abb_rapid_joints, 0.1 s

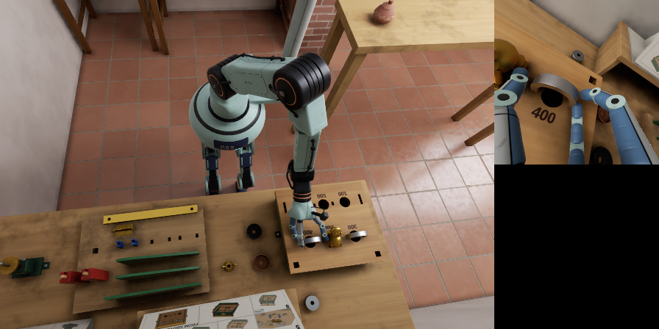R joints -31 38 125 39 -46 77, 520 200 916, 81 -1 -59, -1 -100 2, 62, tips 0 -85 145, 14 8 147, -13 9 147. Torso joints 302. Base. Camera 655 -81 1870, -42 12 -90, 13 99 7
MoveAbsJ [-30.9,38.4,125.2,39.0,-46.4,77.1], vmax, fine, tool0;
g_MoveTo 61.9;
Set_thumb [0.0,-85.2,144.6];
Set_index [13.9,7.7,146.9];
Set_middle [-13.2,8.6,147.4];
Set_torso [302.0];
Set_base [0.0,0.0,0.0];

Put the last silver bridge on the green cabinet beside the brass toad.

MoveAbsJ [-31.1,37.9,125.7,39.2,-46.6,77.2], vmax, fine, tool0;
g_MoveTo 60.8;
Set_thumb [0.0,-90.1,143.0];
Set_index [13.7,7.7,146.9];
Set_middle [-7.7,5.6,145.9];
Set_base [0.1,0.0,0.0];
